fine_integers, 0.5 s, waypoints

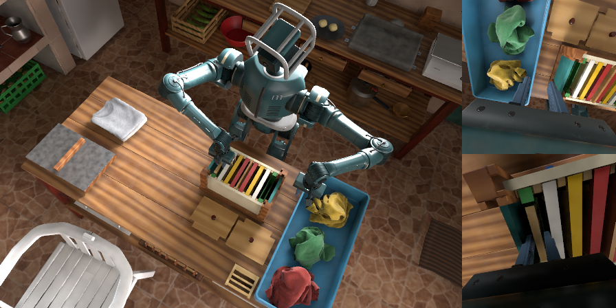R 374 -54 152, 0 1 -100, 1 100 1, 22. L 402 335 303, 0 0 -100, -1 -100 0, 36. Base. Camera 1020 252 1548, -45 -18 -88, -47 88 6
37419,-5450,15219,108,31401,99,2191,40158,33458,30295,-31389,191,74,3570,0,0,0

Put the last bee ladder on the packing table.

37421,-5453,15225,108,31400,104,0,40158,33453,30297,-31390,190,73,3570,-6,-19,0
